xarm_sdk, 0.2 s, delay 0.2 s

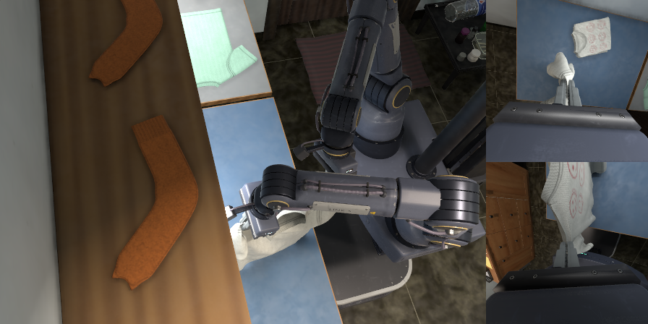R 333 68 392, 1 38 -93, 15 -92 -37, 2. L 553 102 391, 20 -6 -98, 3 -100 7, 4. Base. Camera 724 431 1450, -17 -41 -90, -96 27 7
right.set_servo_cartesian([333.2, 67.6, 392.1, -158.1, -3.8, 8.1])
right.set_gripper_position(17)
left.set_servo_cartesian([553.1, 101.5, 391.1, 175.9, -11.5, 2.4])
left.set_gripper_position(33)
base.move(0.0, 0.0, 0.0)

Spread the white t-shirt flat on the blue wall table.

right.set_servo_cartesian([332.5, 37.2, 365.5, -157.1, -4.7, 7.7])
right.set_gripper_position(0)
left.set_servo_cartesian([553.5, 72.9, 366.0, 175.7, -11.8, 4.3])
left.set_gripper_position(0)
base.move(-0.1, 0.2, 0.0)
